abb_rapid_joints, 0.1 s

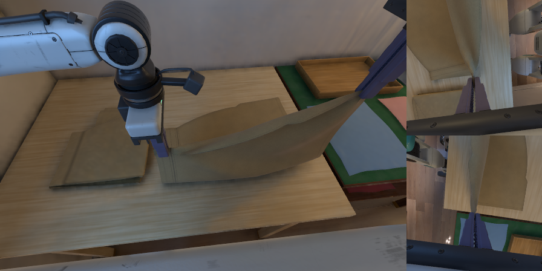R joints 137 68 -117 108 -69 101 -53, 388 -355 1075, 0 0 -100, 100 1 0, 3. L joints 94 27 -90 113 95 -91 -4, 372 66 944, -2 0 -100, -100 -1 2, 5. Torso joints 353. Base. Head -6 54. Camera 142 -7 1312, 58 -6 -81, -10 -100 0
T_ROB_R: MoveAbsJ [136.9,67.9,-117.0,108.0,-68.8,101.3,-52.5], vmax, fine, tool0;
T_ROB_R: g_MoveTo 2.9;
T_ROB_L: MoveAbsJ [94.1,27.0,-89.8,112.6,95.4,-90.5,-3.9], vmax, fine, tool0;
T_ROB_L: g_MoveTo 5.4;
Set_torso [353.3];
Set_base [0.0,0.0,0.0];
Set_head [-5.6,54.5];

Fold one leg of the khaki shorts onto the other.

T_ROB_R: MoveAbsJ [137.8,69.8,-116.6,110.4,-68.6,102.6,-51.4], vmax, fine, tool0;
T_ROB_R: g_MoveTo 5.7;
T_ROB_L: MoveAbsJ [94.1,27.1,-89.6,114.7,95.7,-90.6,-1.8], vmax, fine, tool0;
T_ROB_L: g_MoveTo 0.0;
Set_base [11.0,0.0,0.2];
Set_head [-5.5,54.4];
